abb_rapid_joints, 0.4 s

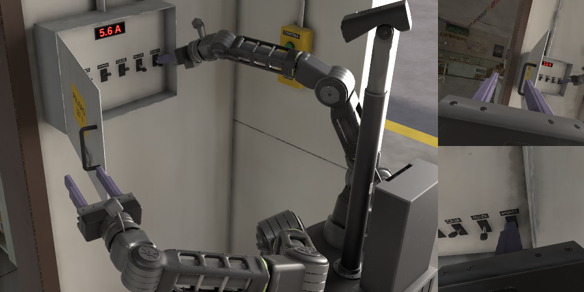R joints 114 -35 131 67 161 -32 28, 710 34 1332, 92 11 -38, 12 -99 0, 0. L joints -28 -58 -58 77 25 71 104, 228 638 1353, 96 -21 19, -21 -98 0, 55. Torso joints 533. Camera -681 1180 1974, 62 -63 -47, -70 -71 2
T_ROB_R: MoveAbsJ [113.8,-35.0,131.0,67.0,161.0,-31.7,28.1], vmax, fine, tool0;
T_ROB_R: g_MoveTo 0.0;
T_ROB_L: MoveAbsJ [-27.8,-58.1,-57.9,77.5,24.8,70.9,103.5], vmax, fine, tool0;
T_ROB_L: g_MoveTo 54.7;
Set_torso [532.6];

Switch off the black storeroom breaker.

T_ROB_R: MoveAbsJ [92.6,-26.2,117.4,83.2,149.8,-31.4,38.4], vmax, fine, tool0;
T_ROB_R: g_MoveTo 40.0;
